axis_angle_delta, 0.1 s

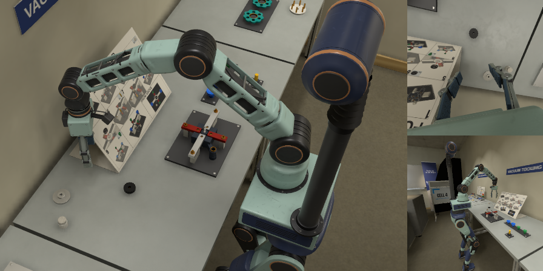R 593 137 178, -1 0 -100, -44 90 0, 78. Base. Camera -70 937 1424, 23 -61 -76, -92 -39 4

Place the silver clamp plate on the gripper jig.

position: 3.4 3.9 -0.8; rotation: 0.05 -0.05 1.00 6.9
base: 0.0 0.0 0.0
